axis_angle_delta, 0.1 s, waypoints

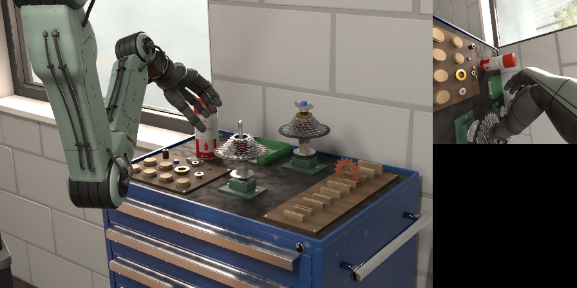R 492 342 167, 50 -32 -80, 56 83 3, 95, tips 20 -1 149, 27 113 150, 5 114 150, -16 114 145. Base. Camera -190 -1109 656, 42 85 -33, 89 -45 -5

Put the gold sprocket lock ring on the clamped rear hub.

position: -0.8 2.7 -1.4; rotation: 0.41 0.86 0.32 12.3; gripper: 9.6; thumb: 0.0 -0.1 0.0; index: 0.0 0.0 0.0; middle: 0.0 0.0 0.0; ring: 0.0 0.0 0.0
base: 0.0 0.0 0.0
